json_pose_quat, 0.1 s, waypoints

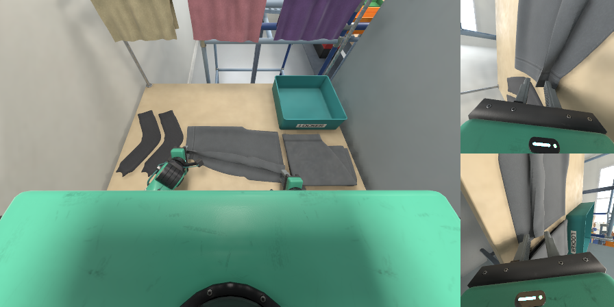R 337 -228 49, 78 0 -62, 62 0 78, 30. L 457 203 49, 79 -1 -62, -62 0 -79, 30. Base. Head 0 62. Camera 115 0 675, 47 0 -88, 0 -100 0
{"right": {"position": [0.337, -0.228, 0.049], "rotation": [0.307, 0.639, 0.635, 0.307], "gripper": 0.030}, "left": {"position": [0.457, 0.203, 0.049], "rotation": [0.307, -0.635, 0.636, -0.311], "gripper": 0.030}, "base": [0.000, 0.000, 0.000], "head": [-0.001, 1.082]}

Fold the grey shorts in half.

{"right": {"position": [0.327, -0.228, 0.065], "rotation": [0.290, 0.646, 0.643, 0.291]}, "left": {"position": [0.442, 0.203, 0.067], "rotation": [0.297, -0.640, 0.642, -0.299]}, "head": [-0.016, 1.078]}
